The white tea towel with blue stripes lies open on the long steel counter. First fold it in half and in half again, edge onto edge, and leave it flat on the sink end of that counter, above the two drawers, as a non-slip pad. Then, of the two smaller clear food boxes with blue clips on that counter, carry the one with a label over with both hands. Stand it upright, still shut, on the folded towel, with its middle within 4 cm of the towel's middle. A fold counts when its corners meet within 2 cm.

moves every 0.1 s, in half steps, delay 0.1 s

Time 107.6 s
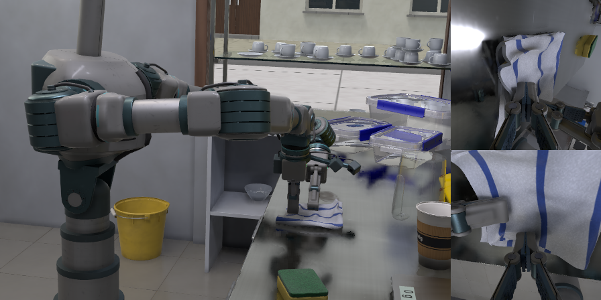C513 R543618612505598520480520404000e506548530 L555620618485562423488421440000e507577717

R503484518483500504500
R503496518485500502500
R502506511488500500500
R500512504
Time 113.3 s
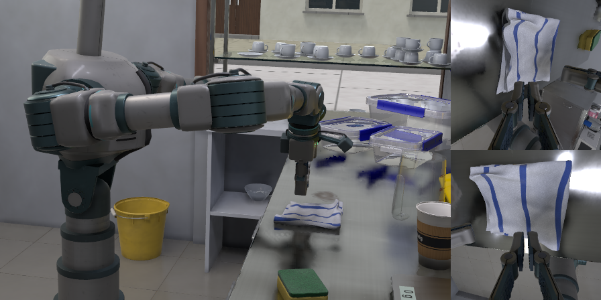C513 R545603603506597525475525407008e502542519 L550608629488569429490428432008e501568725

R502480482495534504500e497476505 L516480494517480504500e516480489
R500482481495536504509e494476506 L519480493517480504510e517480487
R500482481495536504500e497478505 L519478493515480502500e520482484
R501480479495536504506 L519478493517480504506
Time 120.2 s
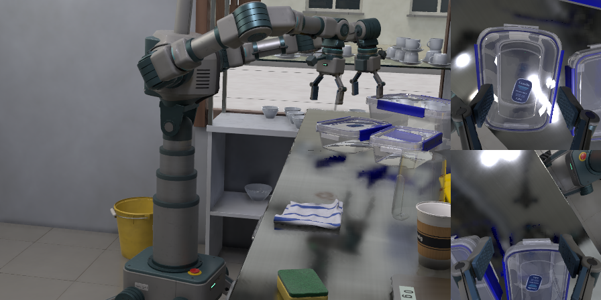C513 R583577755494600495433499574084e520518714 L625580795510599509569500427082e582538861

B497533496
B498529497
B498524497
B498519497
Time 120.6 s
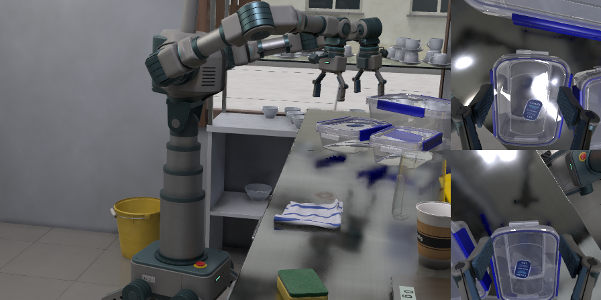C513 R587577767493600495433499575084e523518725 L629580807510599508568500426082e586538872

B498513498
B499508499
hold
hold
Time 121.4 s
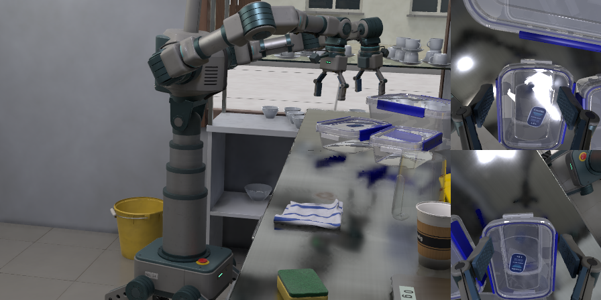C513 R588577770494600495434499575084e524518729 L630580810510599509567500426082e587538876

R499508502490496508500 L503500495505500496500
R500516493489496510500 L512506493506500494500
R498524485489496510500 L523514493509498494500
R496530476489496510500 L529516495508498495500
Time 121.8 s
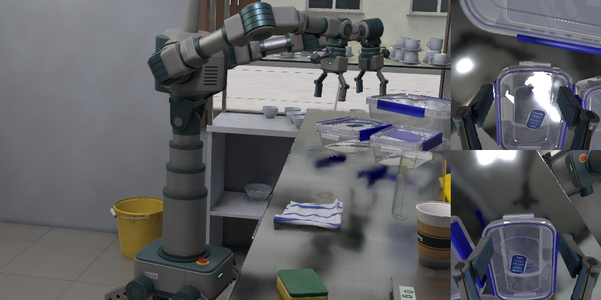C513 R589579770492599494434499575084e525519730 L632581810512599510567499426082e588539875

R496526476490496508500 L527516498505500496500
R497516482 L520514498503500495500
R496506491496498502500 L509506501
hold
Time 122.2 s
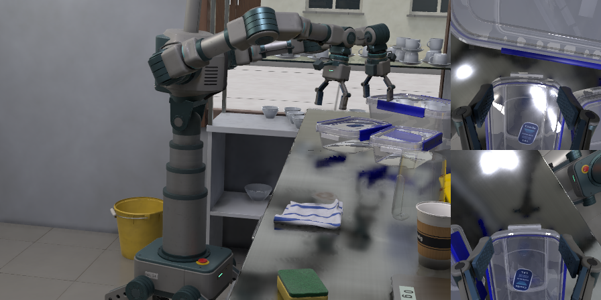C513 R589585765487599489433500574084e526522730 L638585809515598514567500426082e588540870

hold
hold
R494508494497500501500 L500510500501500498500
R493522488496500502500 L501526503504500498500
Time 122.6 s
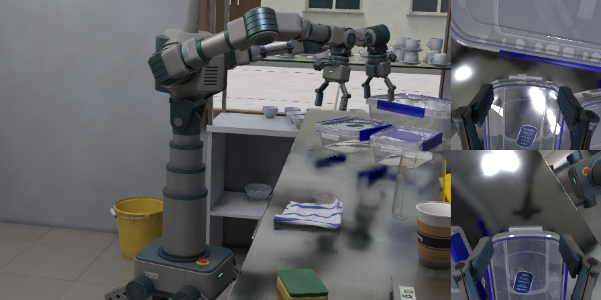C513 R588585765487598488432500574084e527522730 L638585810515598514567500426082e588541870

R491540487498500503500 L501544506505500496500
R493552488498500503500 L502554504
R493554493 L504554505501498498500
R494548498 L505546508
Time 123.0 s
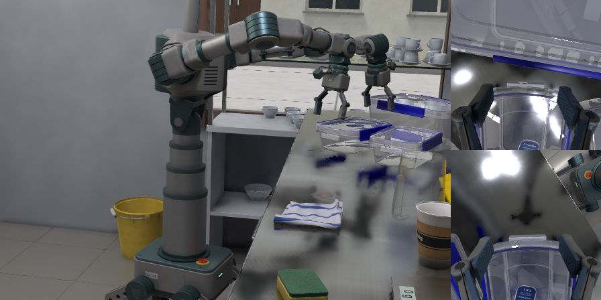C513 R588593763484598486432500574084e528525729 L639594810517597516567501426082e588544871

R497542501 L503542507
R499538502 L500538504
R501530503 L496530500
R502522504501500498485 L492522495500500500487
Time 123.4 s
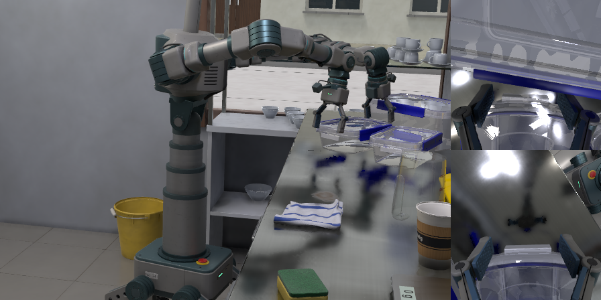C513 R588604763484598485432500574084e530531729 L641605812517597517568501427082e589550872

R506512506 L489512491
R506502506 L488502492
R502498504 L492496495
R500498504500500500497 L493496496498502499497
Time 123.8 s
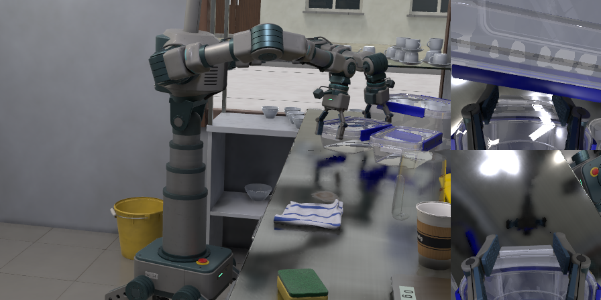C513 R589607764484598485432500574071e531533730 L639608811517597517568501427071e589551871

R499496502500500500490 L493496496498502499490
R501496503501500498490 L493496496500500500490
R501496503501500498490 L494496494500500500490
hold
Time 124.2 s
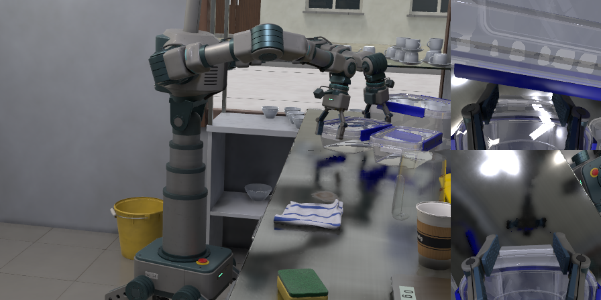C513 R589607764484598485432500573070e531533731 L639608811518597517568500427070e589551872

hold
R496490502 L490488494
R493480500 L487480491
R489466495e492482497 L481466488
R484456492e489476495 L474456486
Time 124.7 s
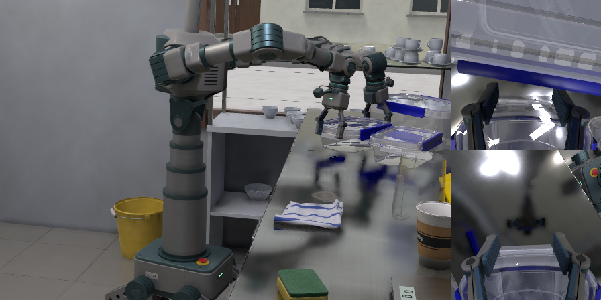C513 R588605764484598485432500574070e530531729 L639606810518597517568500426070e589549872

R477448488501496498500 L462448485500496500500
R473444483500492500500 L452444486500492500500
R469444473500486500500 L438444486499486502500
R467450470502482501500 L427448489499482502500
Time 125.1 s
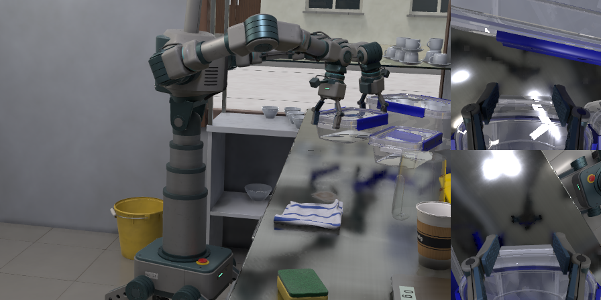C513 R584596761485598484430501571071e526525726 L633598809518597517570500429071e589546872

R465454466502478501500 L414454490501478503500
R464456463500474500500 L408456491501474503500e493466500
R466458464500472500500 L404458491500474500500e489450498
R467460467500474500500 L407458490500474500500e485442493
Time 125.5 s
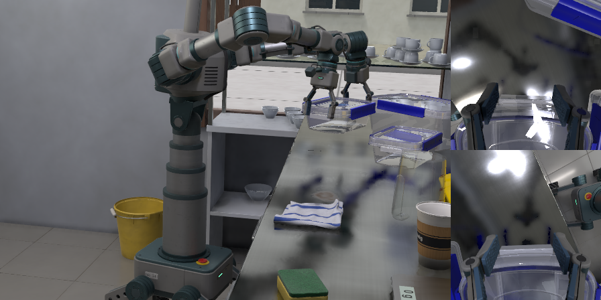C513 R576587751489598482418501557071e515519716 L615588808514597520582499443071e587537875

R469466473500478500500 L417464490501478503500e487454487
R477470481500482500500 L431470489501482503500e490470489
R487476487500486500500 L450478492501486503500e493478488
R492482495500490500500 L465484495499490502500e494482491
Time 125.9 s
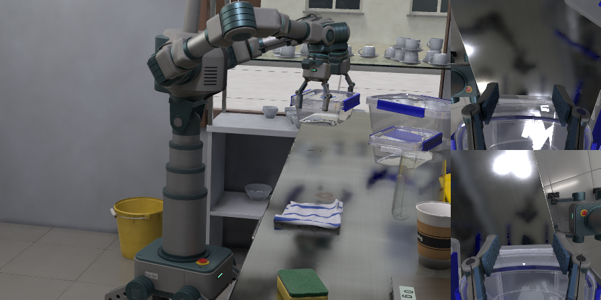C513 R570581745491598481410500543070e508517710 L600582807511597522590499457070e585529875

R494488501 L479490496e496490491
hold
R500494507500500500500 L495494497499500502500
hold
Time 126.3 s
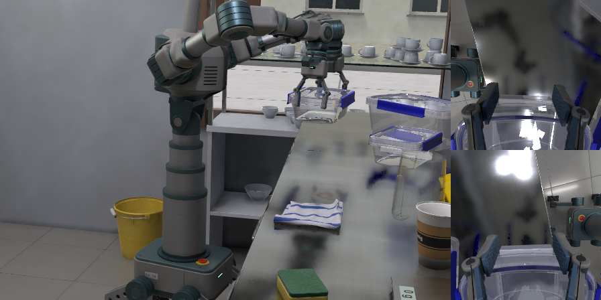C513 R569580744492598480408500540070e507517710 L597581806510597522592499460070e584527875

hold
B500499500
B500497500
B500496501
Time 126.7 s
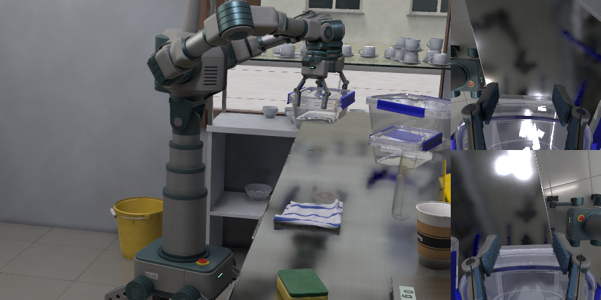C513 R569580744491598480408500540070e507517710 L597581807510597522592500460070e584527874

B501495501
B501493501
B501492502
B501491502
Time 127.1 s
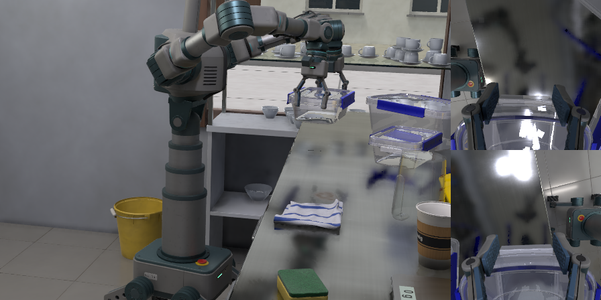C513 R569580742491598480408500540070e507517708 L597581805510597522592500460070e583527873

B501491501
B500490502
B500490502
B501490502
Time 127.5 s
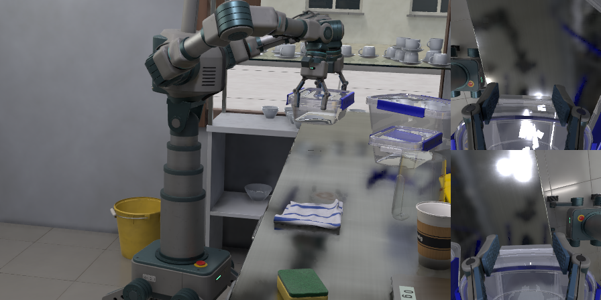C513 R568580739491598480408500539070e506517704 L595581802510597522592500461070e582527870

B501490501
B501490501
B501491502
B501493502
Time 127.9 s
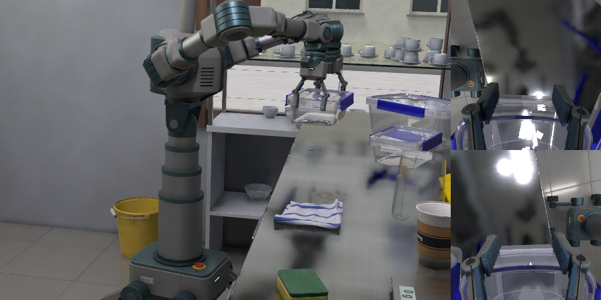C513 R567580735491598480408500539070e506517700 L594581798510597522592500461070e580527866

B500494501
B500495501
B500496501
hold
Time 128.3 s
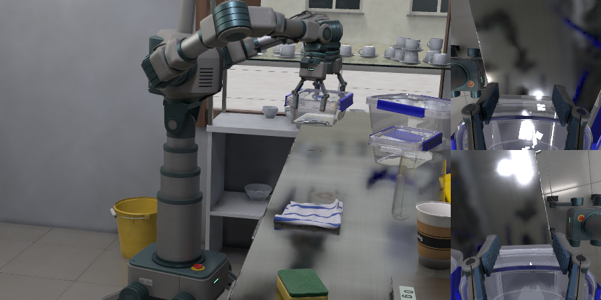C513 R567580732492598480408500538070e505517698 L593581796510597522592500462070e579527864

R500494507
B501499500
B501497500
B500495501
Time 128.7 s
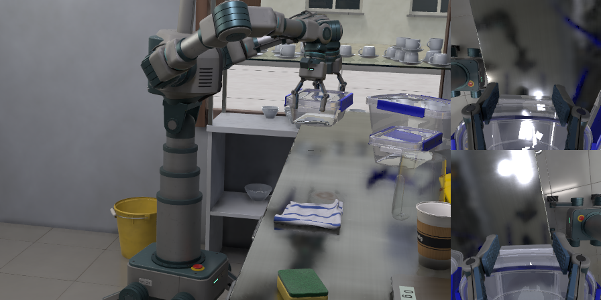C513 R566580732492598480408500538070e505517697 L593581795510597522592500462070e579527863

B500493501
B501492501
B501492501
B501491502
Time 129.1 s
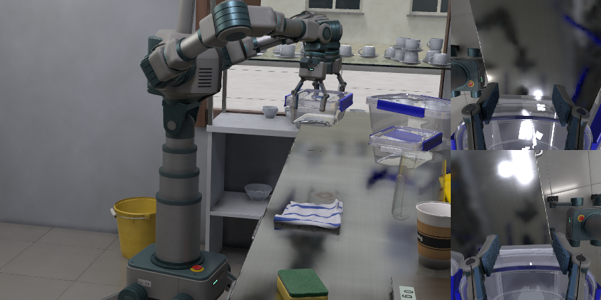C513 R566579730492598480408500538070e505517695 L592581794510597522592500462070e578527861

B501490502
B501490502
B500490502
B500490502
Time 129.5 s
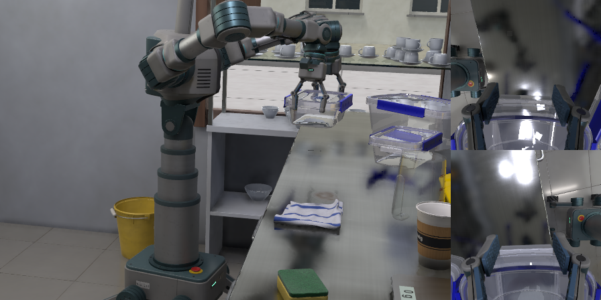C513 R565580726492598480407500538070e504517690 L591581789509597522593500462070e576527857

B501490501
B501491501
B501493501
B501494501
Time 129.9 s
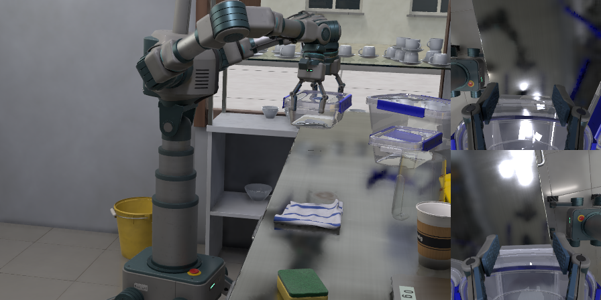C513 R564580723492598480407500537070e503517687 L590581786509597522593500463070e575527854

B500495501
B500497501
hold
B500499500
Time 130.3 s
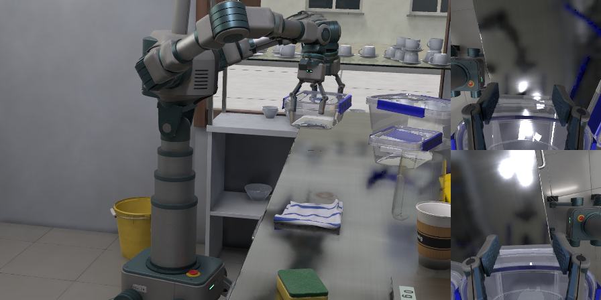C513 R564580721492598480407500537070e503517685 L589581784509597523593500463070e574527853

B500498500
B500496501
B501495501
B501494501
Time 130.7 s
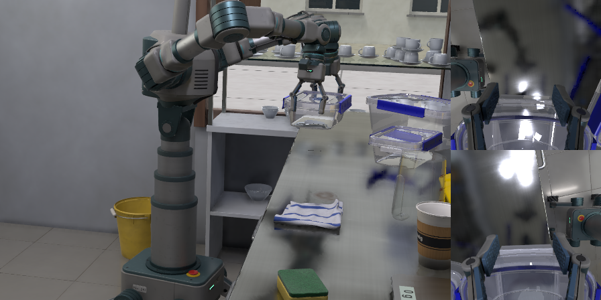C513 R564580721492598480407500537070e503517684 L589581784509597522593500463070e574527851

B501492501
B500491501
B500491502
B501490502
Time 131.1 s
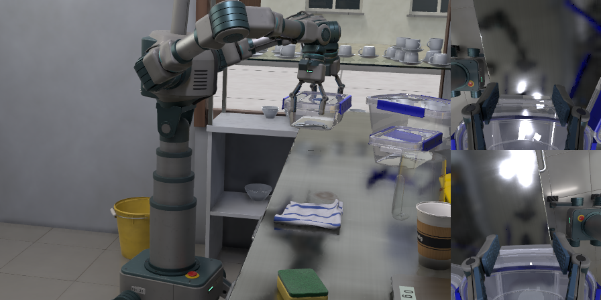C513 R563580718492598480407500537070e502517682 L588581782509597522593500463070e573527849

B501490502
B501490502
B501490502
B501491501
